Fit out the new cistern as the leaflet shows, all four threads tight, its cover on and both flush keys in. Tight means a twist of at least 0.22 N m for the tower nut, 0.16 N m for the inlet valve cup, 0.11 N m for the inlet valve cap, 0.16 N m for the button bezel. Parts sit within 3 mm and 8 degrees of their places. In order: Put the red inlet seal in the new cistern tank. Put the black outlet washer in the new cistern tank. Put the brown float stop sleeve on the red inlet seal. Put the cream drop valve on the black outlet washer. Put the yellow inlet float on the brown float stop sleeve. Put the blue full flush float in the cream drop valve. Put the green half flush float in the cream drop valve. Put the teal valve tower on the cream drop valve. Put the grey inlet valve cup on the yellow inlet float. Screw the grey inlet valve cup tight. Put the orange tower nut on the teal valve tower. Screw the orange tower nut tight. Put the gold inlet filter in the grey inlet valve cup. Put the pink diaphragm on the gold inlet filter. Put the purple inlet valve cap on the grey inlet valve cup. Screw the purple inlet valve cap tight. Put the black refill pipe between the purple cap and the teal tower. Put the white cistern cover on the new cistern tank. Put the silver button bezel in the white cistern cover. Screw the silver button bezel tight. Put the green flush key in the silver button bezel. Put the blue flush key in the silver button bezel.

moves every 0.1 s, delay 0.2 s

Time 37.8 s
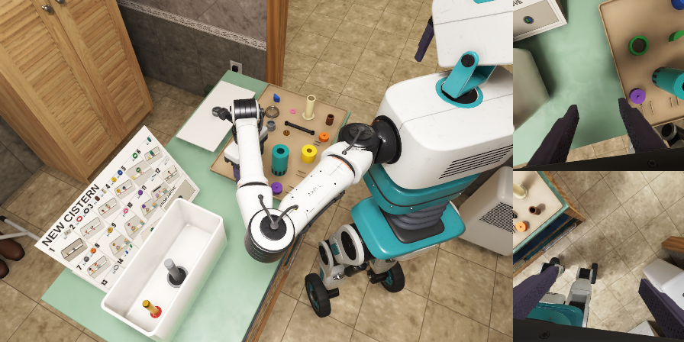C557 R640671471500600500595500530128e711627468 L498714391499600499559501581063e503652317

L534507540
L534507539
L534508539
L534508539
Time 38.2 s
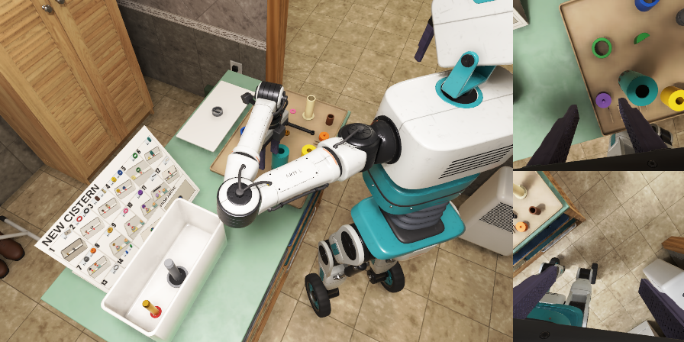C557 R640671471500600500595500530128e711627468 L513718409500600500558501582063e488654338

L534508539500499500500
L533508539e492513568
L534508539e499512565
L534508539e505512562
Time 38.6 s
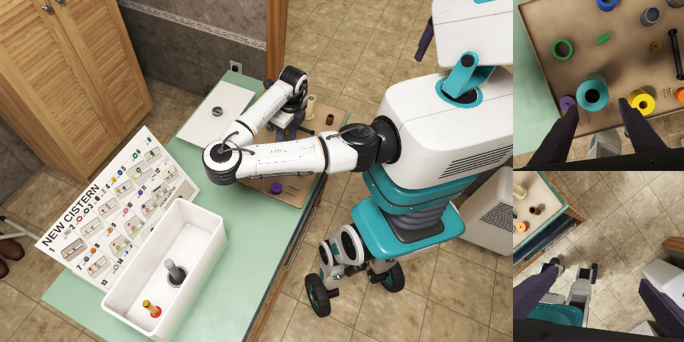C557 R640671471500600500595500530128e711627468 L528721426500600499557501582063e481661368

L534510538e510511558
L534511538
L534512539
L533512538501499500500
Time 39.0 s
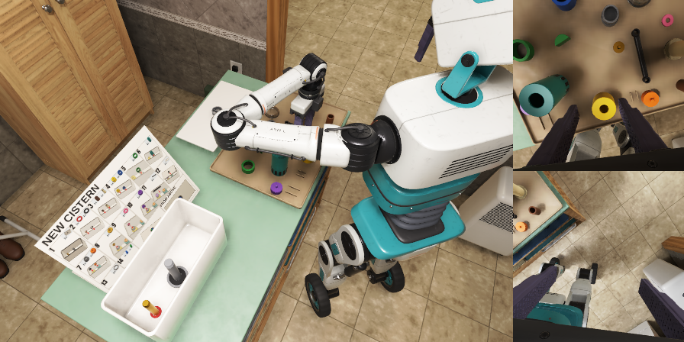C557 R640671471500600500595500530128e711627468 L543726444500600499557501582063e486666396

L533512538
L533512538
L533512539
L533512538
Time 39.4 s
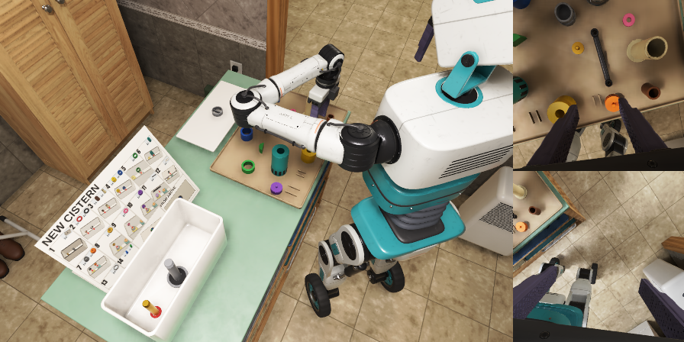C557 R640671471500600500595500530128e711627468 L558731461499600499556501583063e498670417

L529511533
L522508526
R500500500 L513505517
L505503507
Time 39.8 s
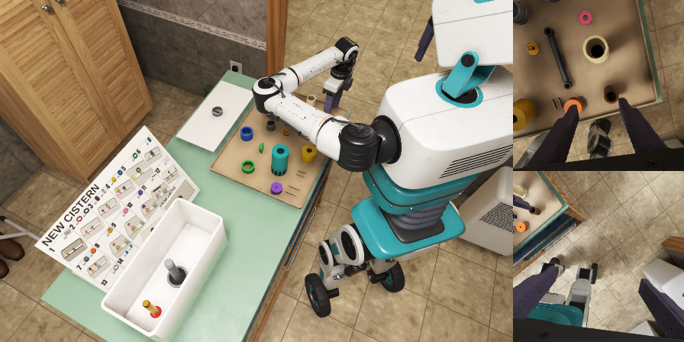C557 R640671471500600500595500530128e711627468 L571736475500600499556501583063e512673430

L501501502
hold
hold
hold
L499511501500499500488
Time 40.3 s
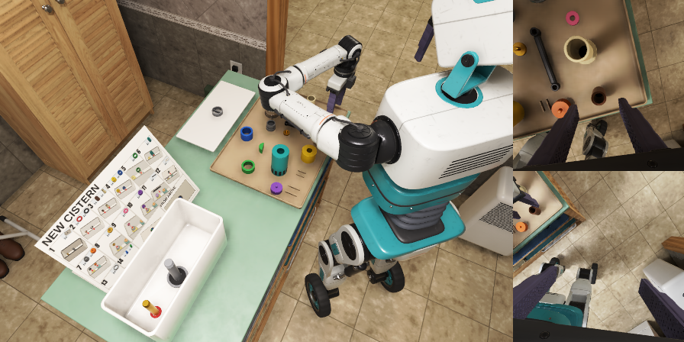C557 R640671471500600500595500530128e711627468 L572736477500600500556500583063e513673432

L498522501
L498525501
L499522501
L500517500
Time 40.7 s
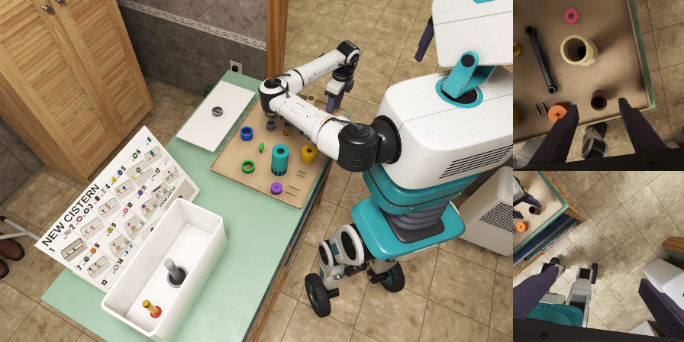C557 R640671471500600500595500530128e711627468 L572745478500600499555501583051e513677431

L500513500
hold
L500502500
hold
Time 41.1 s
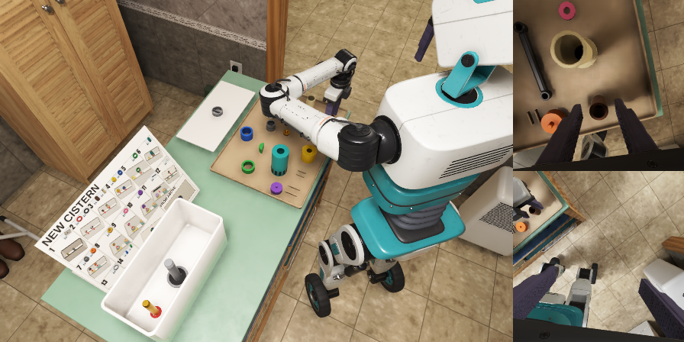C557 R640671471500600500595500530128e711627468 L572750478500600500555501583051e514679430

hold
L500500500500500500460
L500500500500500500460
L500500500500500500460
L500499500500500500460
L500500500500500500473
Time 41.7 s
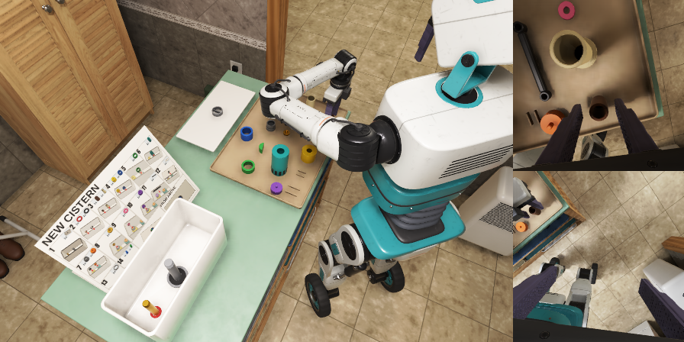C557 R640671471500600500595500530128e711627468 L572750478500600500556500583034e514679430

hold
L500498499
L498488497
L494478494
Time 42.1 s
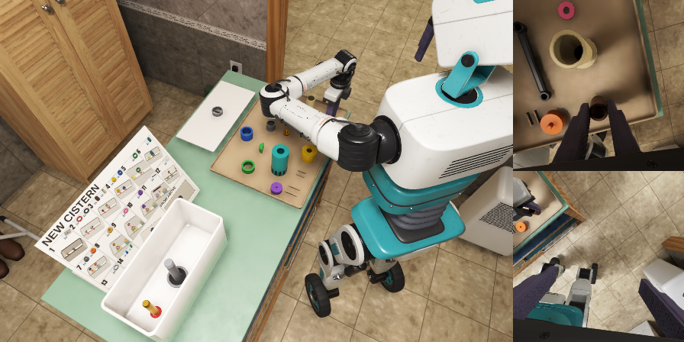C557 R640671471500600500595500530128e711627468 L572749478500600500556500583027e514679430

L485473484
L476473473
L470476466e467484472
L468479463499499500500
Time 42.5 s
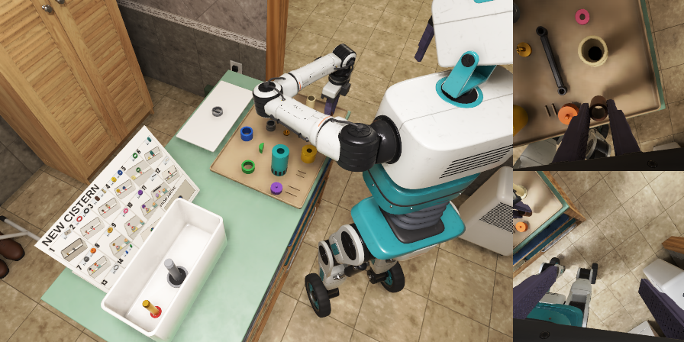C557 R640671471500600500595500530128e711627468 L565738471500600501556499583027e506674425

L468480463
L467480463
L467481463
L467481463
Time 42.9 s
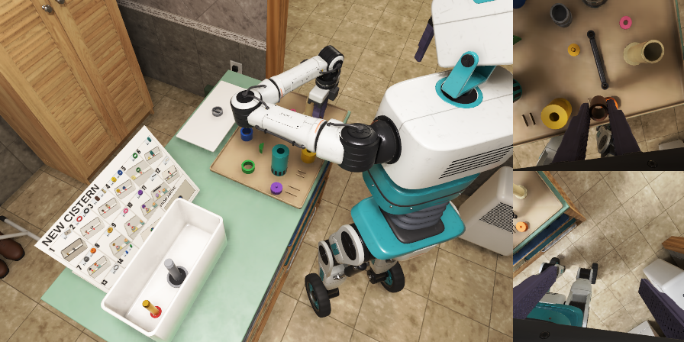C557 R640671471500600500595500530128e711627468 L551729454500600501555499584027e492668408

L466481463
L466481464
L466482463499499500500
L466483462
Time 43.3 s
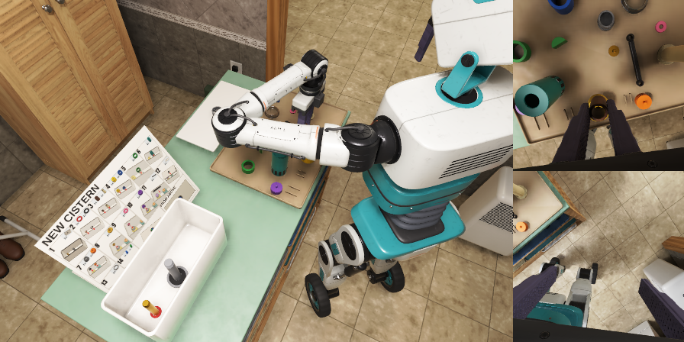C557 R640671471500600500595500530128e711627468 L536721438500600501555499584027e483663386

L466487462
L466490462
L466491461
L466492460499499500500
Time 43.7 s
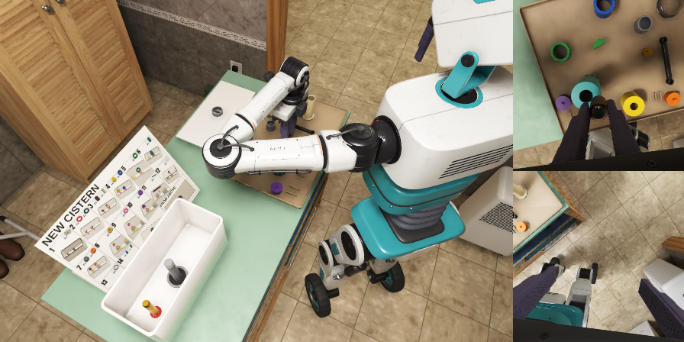C557 R640671471500600500595500530128e711627468 L521714421500600501554499584027e482658357

L466493460
L467493460e528494444
L468492460e530498452
L468492459e532500457
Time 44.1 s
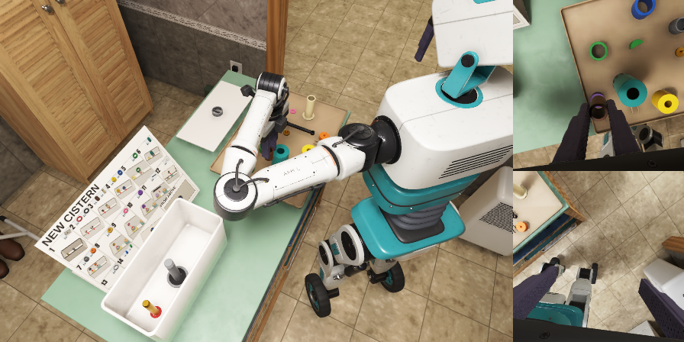C557 R640671471500600500595500530128e711627468 L506711403500600500553500584027e493653329

L468493458e533500462
L468493458e532499468
L469492458500499500500e532490474
L470492458e530489478
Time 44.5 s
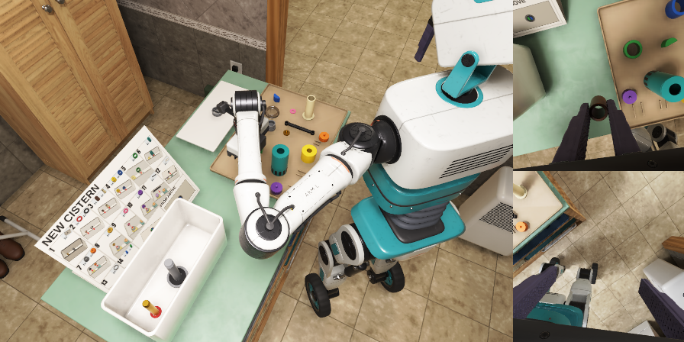C557 R640671471500600500595500530128e711627468 L492708384500600500553500585027e508653312

L470492458
L469493458499500501500
L469494457
L470496457e512502493
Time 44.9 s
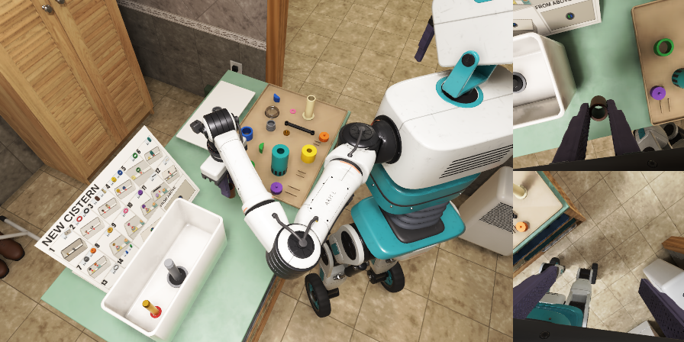C557 R640671471500600500595500530128e712627468 L479704365501600501553499585027e520650304

L470499457e509502495
L469501457e505502497
L469501457499499501500
L469503457
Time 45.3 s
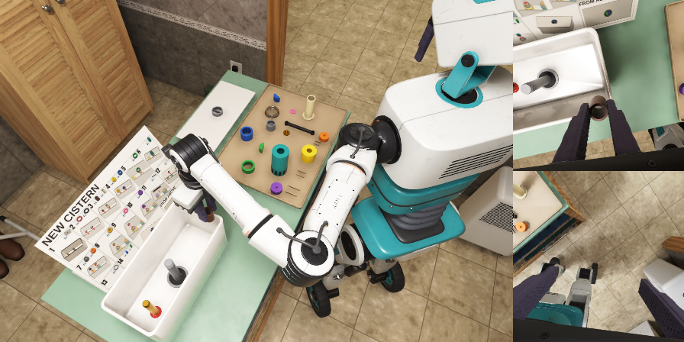C557 R640671471500600500595500530128e711627468 L465703345501600500552499585027e524651302

L469504458
L469503458
L469503458e488501507
L468503458e484502510
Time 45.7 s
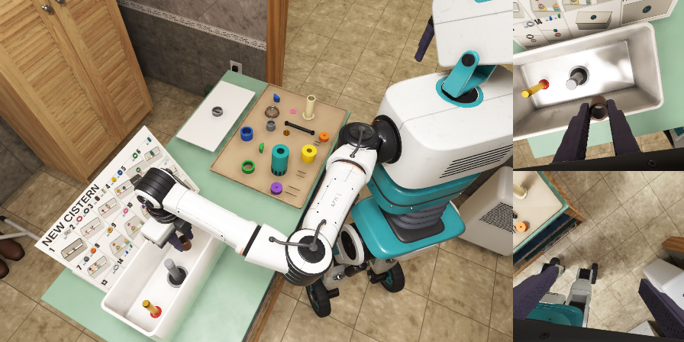C557 R640671471500600500595500530128e712627468 L452704326501600501552499586027e521650303

L468504459499499501500e478499514
L468503460e476499518
L473502467e477497519
L480502477e482497517
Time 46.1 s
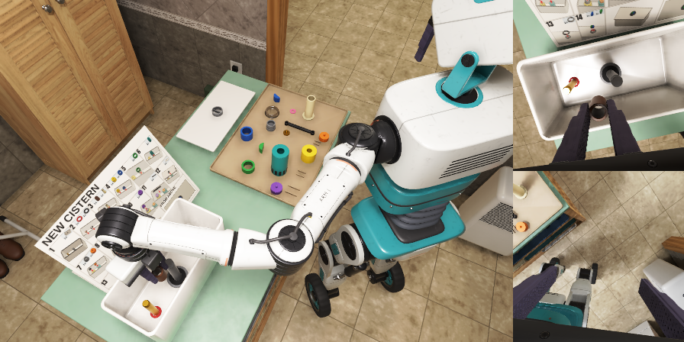C557 R640671471500600500595500530128e712627468 L439706307501600501551498586027e512650309

L489501488
hold
hold
hold
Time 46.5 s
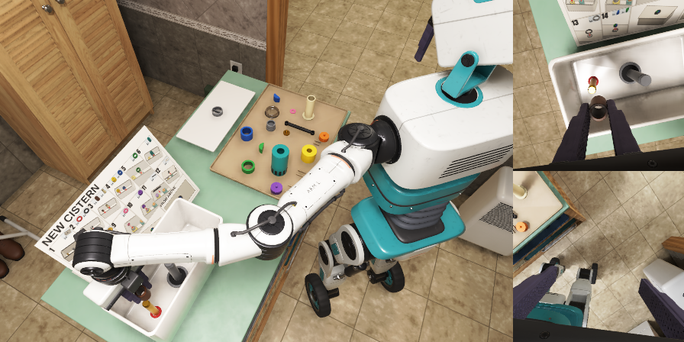C557 R640671471500600500595500530128e711627468 L434706301501600500551500586027e506649314

L496512499
L492524497500500501500
L491529498
L493527498
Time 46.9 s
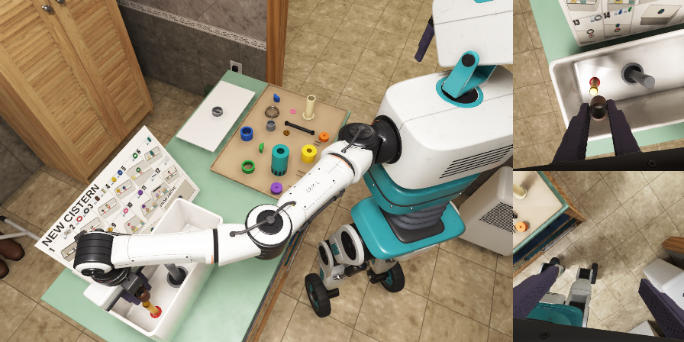C557 R640671471500600500595500530128e711627468 L432712300500600500551500586027e505652315

L497520499
L499513500
L500512500
L500515500
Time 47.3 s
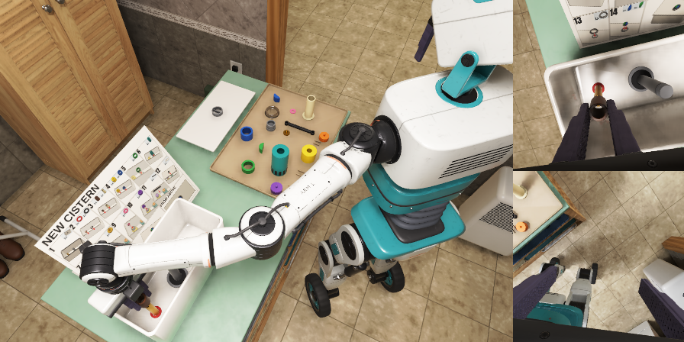C557 R640671471500600500595500530128e711627468 L430721299500600500551500586027e504656316

L500522500
L500527500
L499529500
L499529499
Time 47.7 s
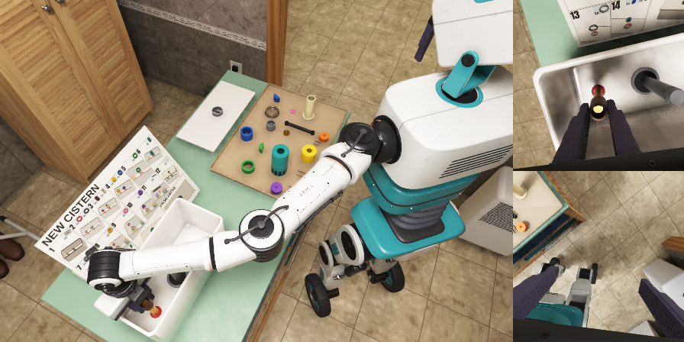C557 R640671471500600500595500530128e711627468 L430731299500600500551500586027e503660316

L500528500
L501525500e497516503
L500519499
L500512500
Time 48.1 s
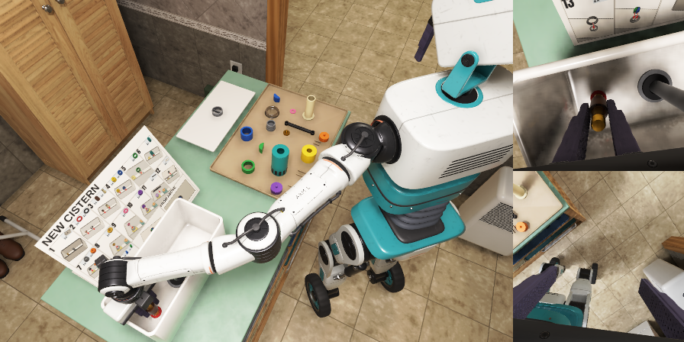C557 R640671471500600500595500530128e711627468 L430743299500600500551500586027e502666318

L500506500
hold
hold
hold
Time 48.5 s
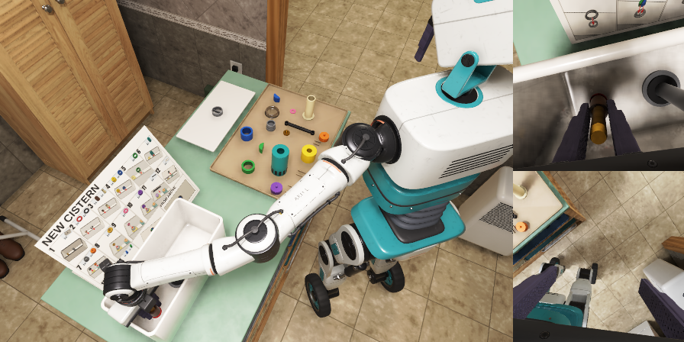C557 R640671471500600500595500530128e711627468 L430747299500600500551500586027e502668319

L500500500500500500528
hold
hold
hold
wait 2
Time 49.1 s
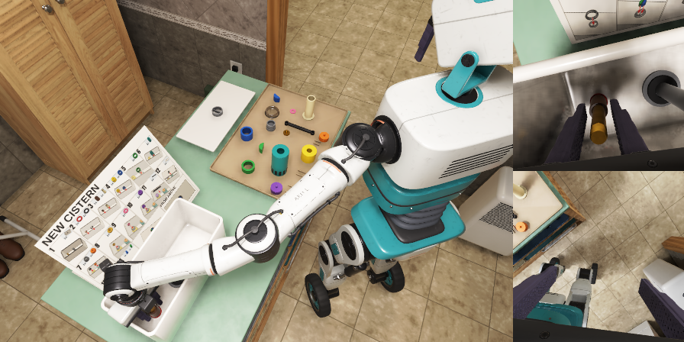C557 R640671471500600500595500530128e711627468 L430747299500600500551500586055e502668319

L500492500
L500478500
L501464500
L501453500
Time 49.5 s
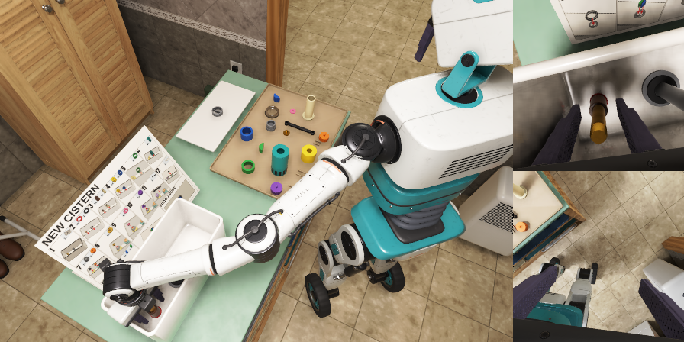C557 R640671471500600500595500530128e711627468 L430744299500600500551500586055e503666318

L500448500
L501447502
L506453510e506481494
L515465524e518488484
